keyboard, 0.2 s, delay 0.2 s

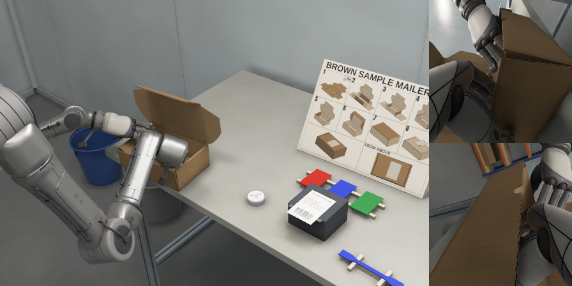R -208 1026 1381, 31 82 48, -76 -10 65, 54, tips 13 16 135, 25 86 136, 7 86 135, -12 86 131. L -305 988 1489, 59 66 47, -77 28 57, 42, tips 14 -24 134, 25 -85 135, 7 -78 134, -11 -77 131. Base. Camera 1846, -4 57 82, 100 8 0

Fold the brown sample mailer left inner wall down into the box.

R> x3 index -1 -2 -1 L> a2 f4 w1 i1 j1 x11 thumb 1 -4 0 index 0 1 0 middle 0 2 -1 ring 0 2 0
